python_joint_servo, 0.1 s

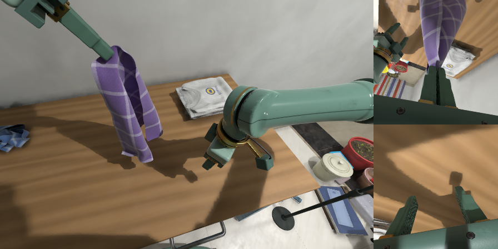R joints 97 35 -92 131 105 -95 68, 385 -72 898, 11 17 -98, -84 54 -1, 60. L joints 108 45 -52 115 149 -122 59, 436 141 1171, 23 -41 -88, 86 50 0, 2. Torso joints 255. Base. Head 0 50. Camera 178 2 1284, 64 0 -77, 0 -100 0
right.servo_j([1.696, 0.616, -1.613, 2.283, 1.838, -1.660, 1.179])
right.gripper.move(0.060)
left.servo_j([1.892, 0.779, -0.915, 2.010, 2.598, -2.128, 1.034])
left.gripper.move(0.002)
torso.move(0.255)
base.move(0.000, 0.000, 0.000)
head.move(-0.001, 0.874)

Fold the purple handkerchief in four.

right.servo_j([1.704, 0.608, -1.616, 2.294, 1.839, -1.664, 1.200])
left.servo_j([1.897, 0.792, -0.909, 2.025, 2.608, -2.125, 1.038])
left.gripper.move(0.000)
base.move(-0.013, 0.004, 0.019)
